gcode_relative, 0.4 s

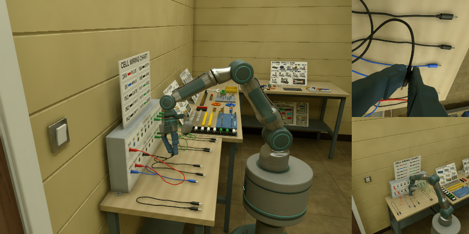R 505 272 115, -23 27 -94, -96 11 27, 8. Base. Camera 125 1365 716, 30 -89 -34, -95 -32 0

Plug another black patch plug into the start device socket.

G91 G1 X40.4 Y6.5 Z2.7 A-0.3 B-2.1 C-29.1 S7.0
